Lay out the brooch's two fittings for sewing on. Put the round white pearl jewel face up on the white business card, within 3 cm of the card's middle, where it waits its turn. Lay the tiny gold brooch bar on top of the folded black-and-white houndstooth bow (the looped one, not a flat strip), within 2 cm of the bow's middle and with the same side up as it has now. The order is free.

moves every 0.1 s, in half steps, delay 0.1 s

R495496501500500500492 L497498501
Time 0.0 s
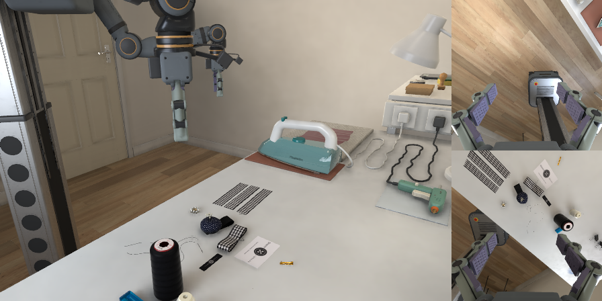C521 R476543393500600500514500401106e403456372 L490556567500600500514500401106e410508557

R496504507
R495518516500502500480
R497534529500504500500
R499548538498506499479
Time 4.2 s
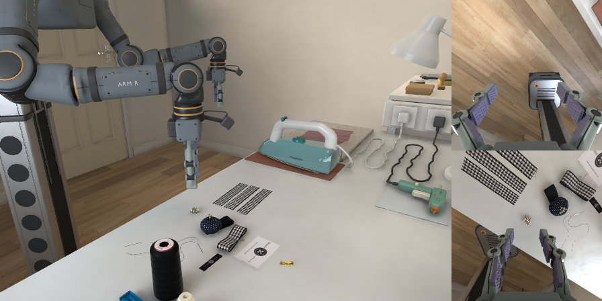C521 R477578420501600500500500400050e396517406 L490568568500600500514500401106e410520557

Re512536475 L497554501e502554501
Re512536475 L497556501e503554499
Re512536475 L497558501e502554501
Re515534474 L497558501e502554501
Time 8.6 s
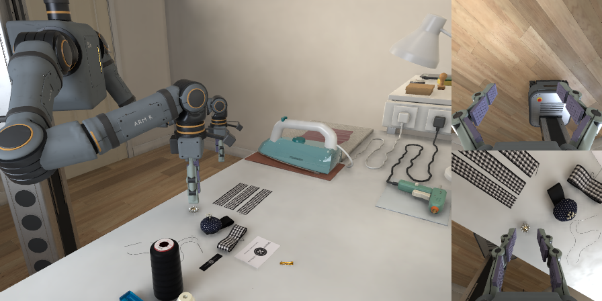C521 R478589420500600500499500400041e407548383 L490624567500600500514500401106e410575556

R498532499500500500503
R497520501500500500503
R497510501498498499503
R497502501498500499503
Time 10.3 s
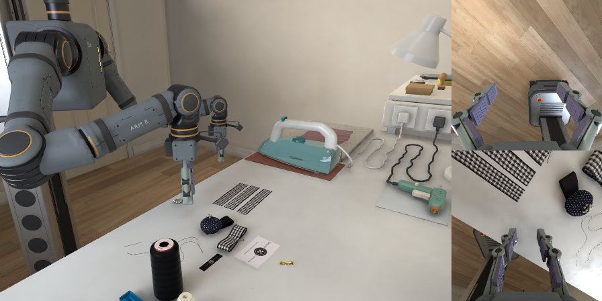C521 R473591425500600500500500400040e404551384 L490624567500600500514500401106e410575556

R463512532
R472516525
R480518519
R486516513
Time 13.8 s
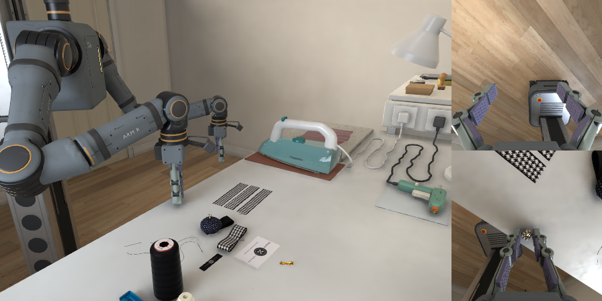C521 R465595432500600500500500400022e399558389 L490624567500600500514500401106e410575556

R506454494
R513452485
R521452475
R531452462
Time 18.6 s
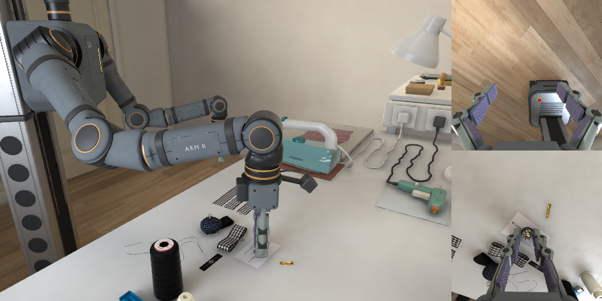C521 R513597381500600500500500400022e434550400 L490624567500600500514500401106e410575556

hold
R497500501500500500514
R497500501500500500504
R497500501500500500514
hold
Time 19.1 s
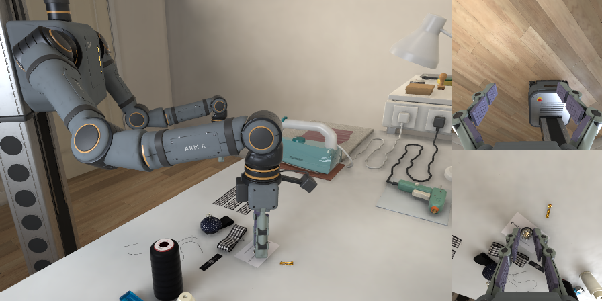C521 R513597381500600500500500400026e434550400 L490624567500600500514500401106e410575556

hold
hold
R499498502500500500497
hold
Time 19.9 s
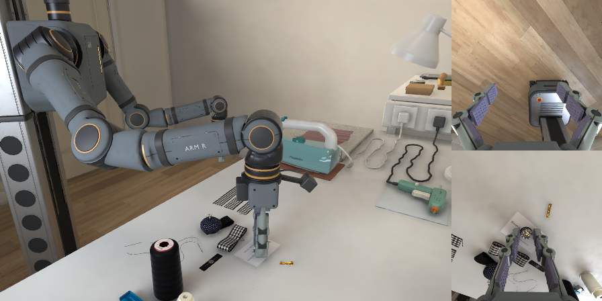C521 R513596381500600500500500400026e434550400 L490624567500600500514500401106e410575556

R497456501
R497466501
hold
R499490502
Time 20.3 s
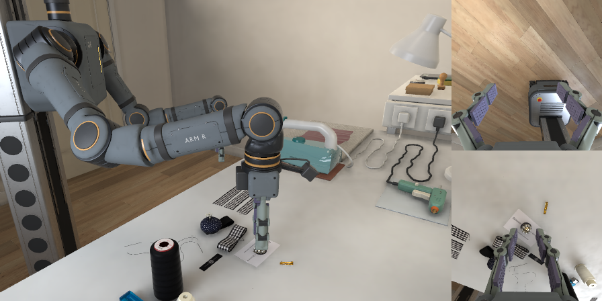C521 R513591381500600500500500400036e435549399 L490624567500600500514500401106e410575556

hold
hold
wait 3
R502498497499500497503
R508500493499502497495
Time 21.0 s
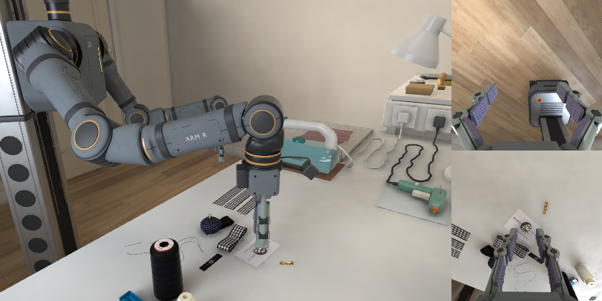C521 R513590381500600500500500400036e435548399 L490624567500600500514500401106e410575556

R514500487
R520502486499502497488
R524502482500502496500
R524502479499502495496
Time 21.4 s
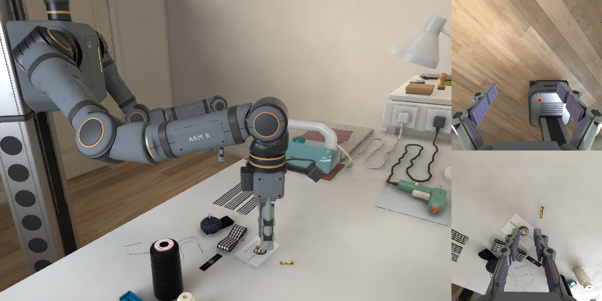C521 R516591379501600500499500400027e437547400 L490624567500600500514500401106e410575556

R526502478499502495500
R526502478499502495500
R528502479
R524502482499502497500
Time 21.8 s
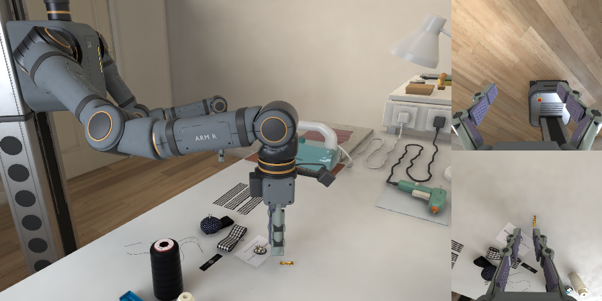C521 R521592374504600500498500400023e443543403 L490624567500600500514500401106e410575556

R521500484499504497500
R517500487
R509498492498502496500
R505498496
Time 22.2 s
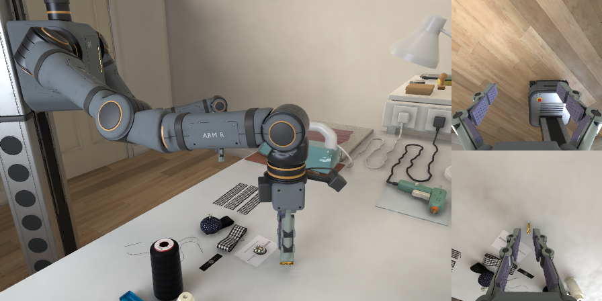C521 R524593372505600500496501400023e447538405 L490624567500600500514500401106e410575556

hold
hold
hold
R497504501500502500497
R497510501500502500492
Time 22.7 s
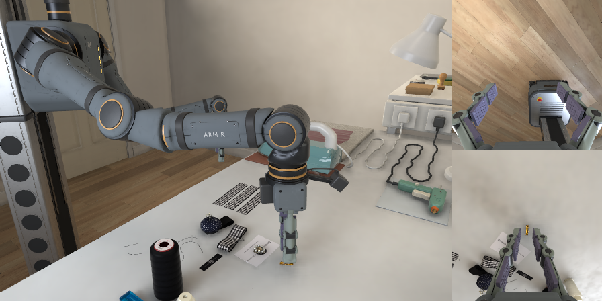C521 R525593371505600499496500400023e447538405 L490624567500600500514500401106e410575556

R497514501500504500500
R496516500500504500500
R496514500
R497510501
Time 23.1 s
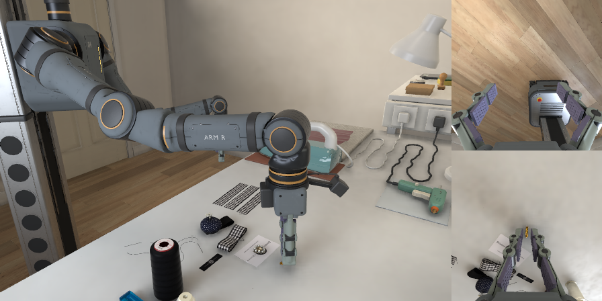C521 R525595371505600500494500400015e447538405 L490624567500600500514500401106e410575556

R497508501
R496504502
hold
hold
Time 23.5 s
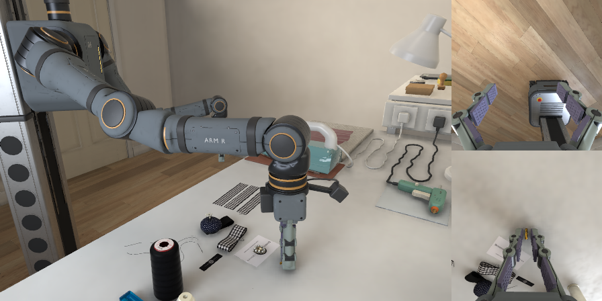C521 R525597371505600500494500400015e448538406 L490624567500600500514500401106e410575556

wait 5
R495498501500500500497
hold
R495498501500500500494
hold
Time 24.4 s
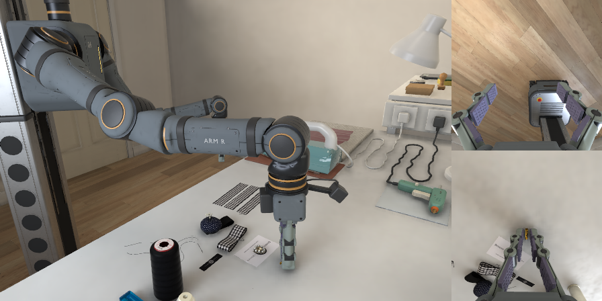C521 R524597371505600500494500400010e447538406 L490624567500600500514500401106e410575556

hold
hold
R496496502500500500497
hold
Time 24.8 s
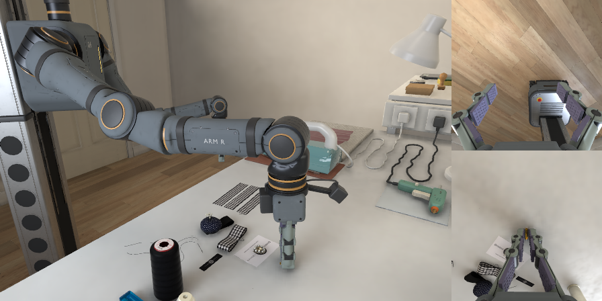C521 R524597371505600500494500400006e447538405 L490624567500600500514500401106e410575556

hold
hold
hold
hold
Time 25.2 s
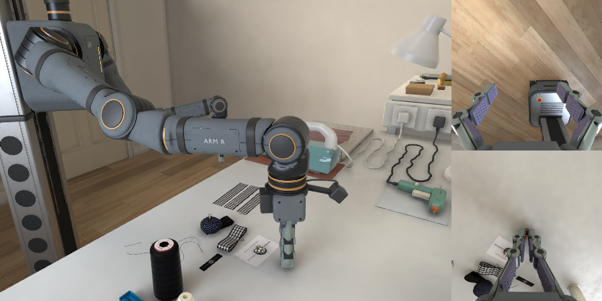C521 R524597371505600500494500400005e447538405 L490624567500600500514500401106e410575556

hold
hold
hold
R496498502
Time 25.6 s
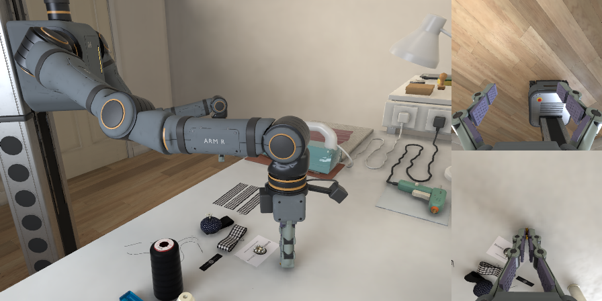C521 R524597371505600500494500400005e447538405 L490624567500600500514500401106e410575556

hold
hold
hold
hold
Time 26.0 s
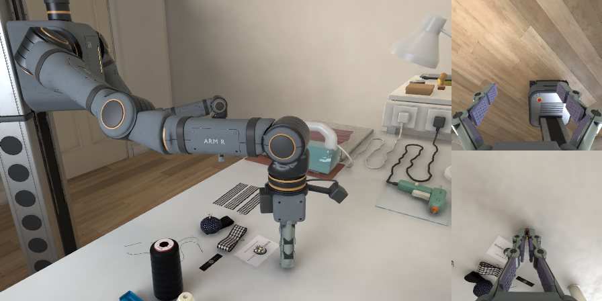C521 R524597371505600500494500400005e447538406 L490624567500600500514500401106e410575556

hold
hold
hold
hold
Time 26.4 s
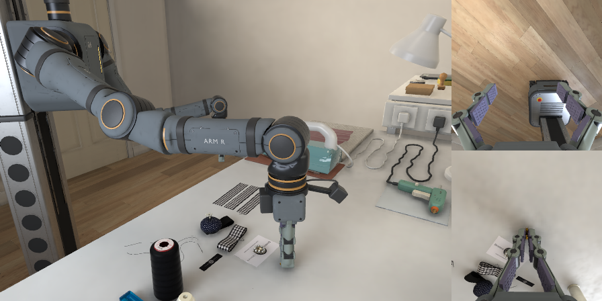C521 R524597371505600500494500400005e447538406 L490624567500600500514500401106e410575556

hold
hold
hold
hold
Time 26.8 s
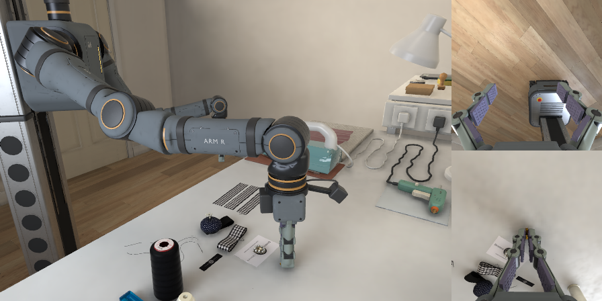C521 R524597371505600500494500400005e447538406 L490624567500600500514500401106e410575556

hold
hold
hold
hold
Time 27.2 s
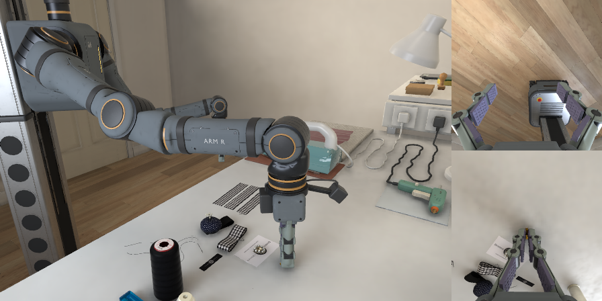C521 R524597371505600500494500400005e447538406 L490624567500600500514500401106e410575556

hold
hold
hold
hold
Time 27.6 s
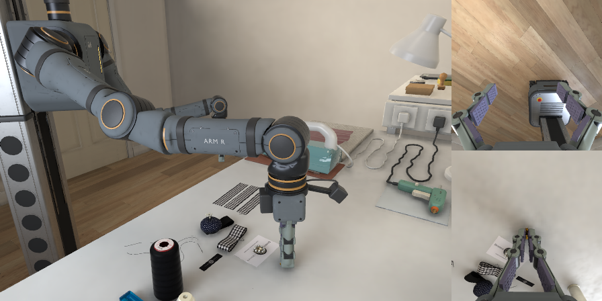C521 R524597371505600500494500400005e447538406 L490624567500600500514500401106e410575556

hold
hold
hold
hold
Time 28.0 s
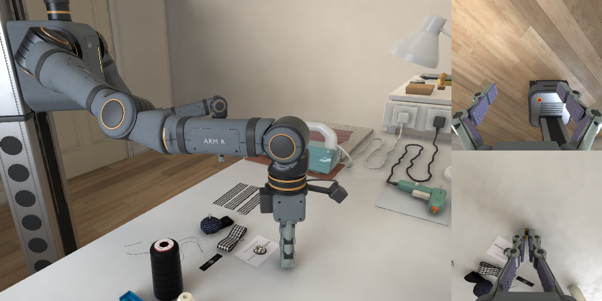C521 R524597371505600500494500400005e447538406 L490624567500600500514500401106e410575556

hold
hold
hold
hold
